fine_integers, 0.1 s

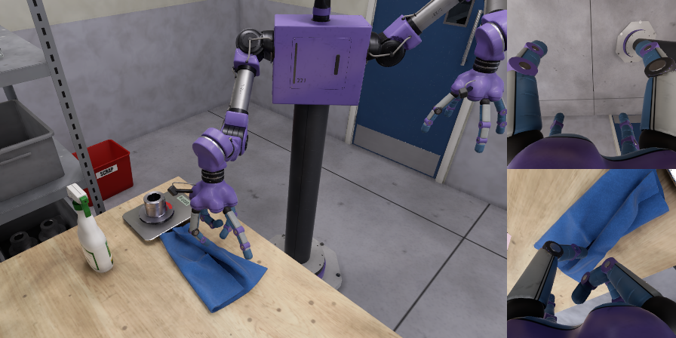R 716 -327 74, 23 -2 -97, -72 67 -18, 39, tips 0 -24 176, -25 0 113, 0 34 179, -140 0 160. L 444 406 299, 0 0 -100, 0 -100 0, 195, tips 0 110 179, 110 0 179, 0 -110 179, -110 0 179. Camera 1447 -177 816, -82 -4 -57, -5 100 0
71565,-32719,7424,-11834,26875,-1636,3865,0,-2390,17647,-2532,0,11304,22,3436,17924,-14041,0,16046,44384,40567,29941,-31374,6,24,19540,0,10978,17881,10986,0,17877,2,-10986,17877,-10986,-5,17877

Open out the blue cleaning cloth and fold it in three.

73783,-28008,7388,-12772,26785,-1311,3854,0,-2366,17674,-2536,0,11279,21,3387,17926,-14041,0,16048,44406,40564,29936,-31415,-1,-1,19540,0,10979,17881,10987,0,17877,2,-10986,17877,-10987,-5,17877
